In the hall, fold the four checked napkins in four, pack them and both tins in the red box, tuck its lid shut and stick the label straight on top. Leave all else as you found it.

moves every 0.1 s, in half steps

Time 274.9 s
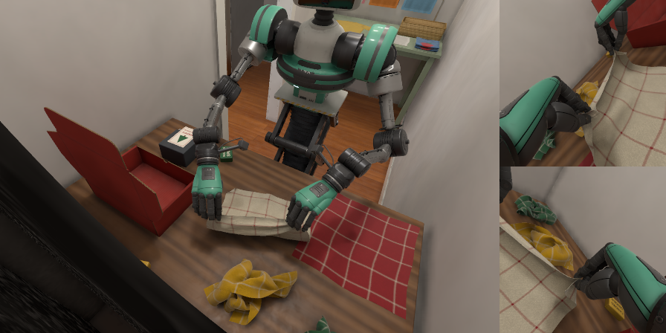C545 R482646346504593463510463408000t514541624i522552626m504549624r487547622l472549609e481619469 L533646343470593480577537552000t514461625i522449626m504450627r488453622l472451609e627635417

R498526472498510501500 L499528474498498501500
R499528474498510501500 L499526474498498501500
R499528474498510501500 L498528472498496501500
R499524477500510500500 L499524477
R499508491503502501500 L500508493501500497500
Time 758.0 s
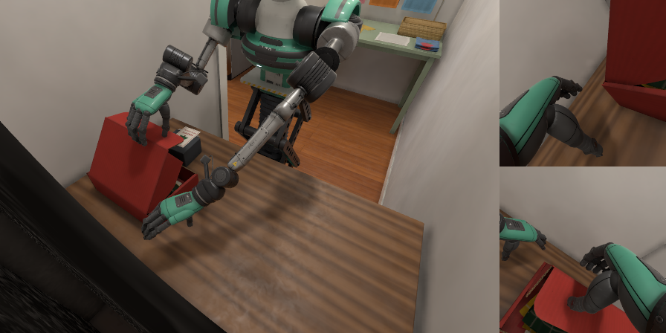C545 R437610386487597478451474417060t516509625i521584625m504584625r488585621l472587609e446617488 L449654343469594487587533535096t515512623i521394624m504394626r487393622l472396602e540571399

L475522520501506497500
Rt500501500 L472520519501508497500
L471520518501508497500
L471520518501506497500
L480514514
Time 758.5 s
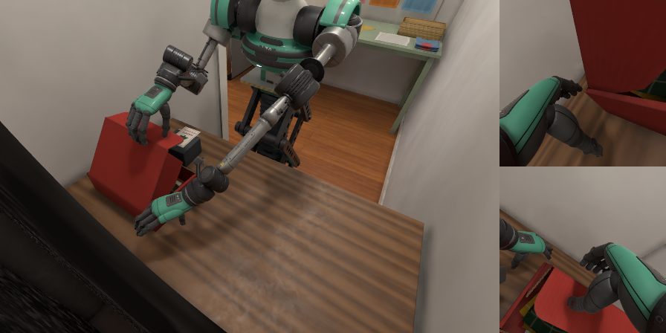C545 R437610386487597478451474417060t515509625i521584625m504584625r488585621l472587609e446617488 L441659348471595490590531529096t515512623i521394624m504394626r487393622l472396602e533581406

Rt499500499 L493506507500502500500
hold
hold
hold
hold
hold
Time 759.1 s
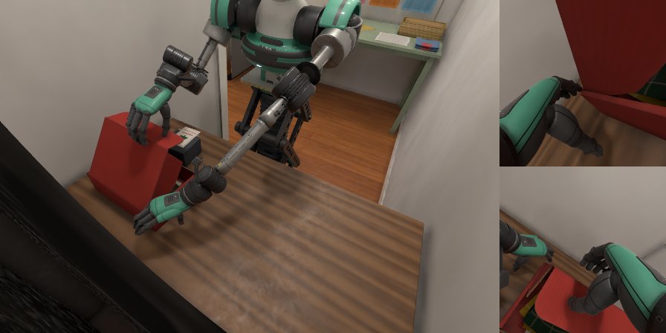C545 R437610386487597478450474417060t515510624i521584625m504584625r488585621l472587609e446617488 L440660348471595490591531529096t515512623i521394624m504394626r487393622l472396602e532583407

hold
Rt500500501
hold
hold
hold
hold
hold
Rt499499500
hold
hold
hold
hold
hold
Rt500499499
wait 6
Rt499499501
hold
hold
hold
Rt500499500
hold
L498500501
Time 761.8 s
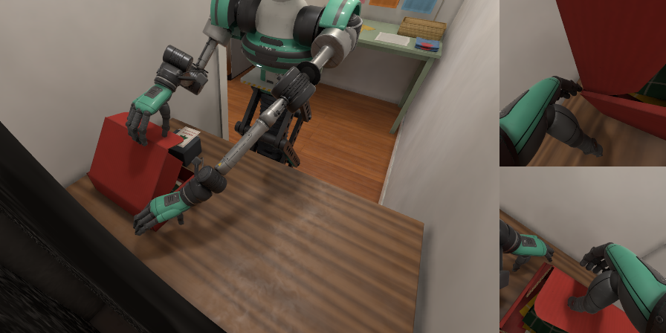C545 R437610386487597478450474417060t515509625i521584625m504584625r488585621l472587609e446617488 L440660348471595490591531529096t515512623i521394624m504394626r487393622l472396602e532583407

L496502505
L495502511
L493502512
L495502511
L501504512e512496489
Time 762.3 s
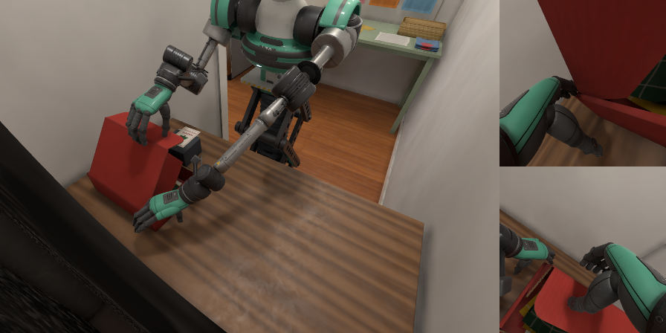C545 R437610386487597478450474417060t515509625i521584625m504584625r488585621l472587609e446617488 L439661351471595490591531529096t515512623i521394624m504394626r487393622l472396602e532582407

Rt500499499 L506500508e519492485
L506500508e519490485
L504500509e513490487
L502500506e507496493
hold
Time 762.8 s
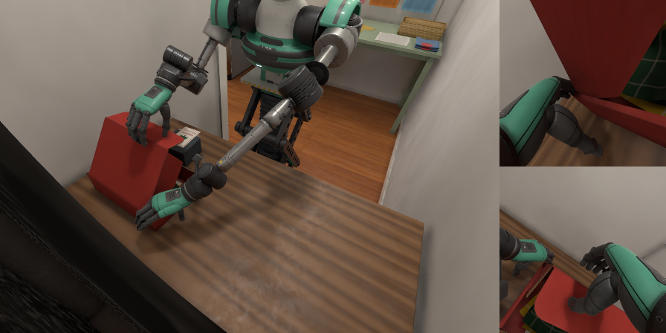C545 R437610386487597478451474417061t515508624i521584625m504584625r488585621l472587609e446617488 L440661353471595490591531529096t515512623i520393624m504394626r487393622l472396602e536580404

hold
Rt500500501 Li501501501
Rt500501501
Li501502501
Li501502501
hold
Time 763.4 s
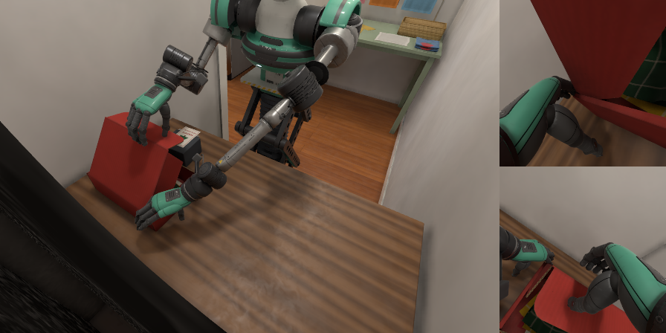C545 R437610386487597478450474417061t515509625i521584625m504584625r488585621l472587609e446617488 L440661353471595490591531529096t515512623i521394624m504394626r487393622l472396602e536580404

R501506502
R503512505497500502500 Li501502501
R504518509495500503500
R504520509495500503500
R504522509497500502500
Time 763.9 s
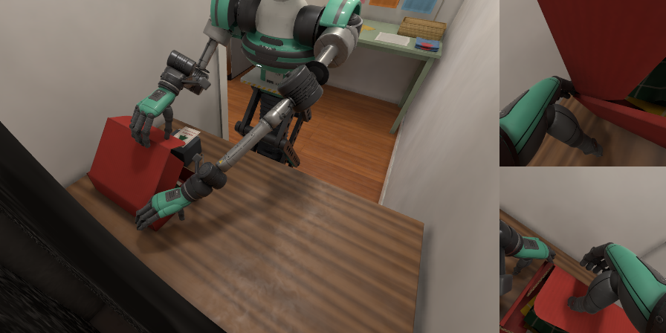C545 R438614388486596475451471418060t515509625i521584625m504584625r488585621l472587609e447619492 L440661353471595490591531529096t515512623i521394624m504394626r487393622l472396602e536580404

R504520509497500502500
R503520508495500503500 Li501503501
R502518506495500503500
R502520506495500503500t500501499
R501518504
